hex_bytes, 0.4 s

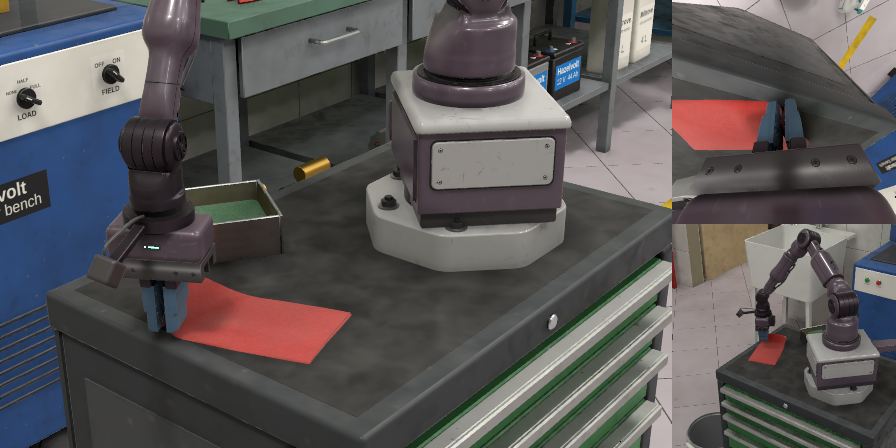R -177 539 1003, 0 100 0, -98 0 18, 8. Camera 1426, 0 40 91, 100 1 0

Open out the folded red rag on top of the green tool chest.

7F08148258037FC7D7F34
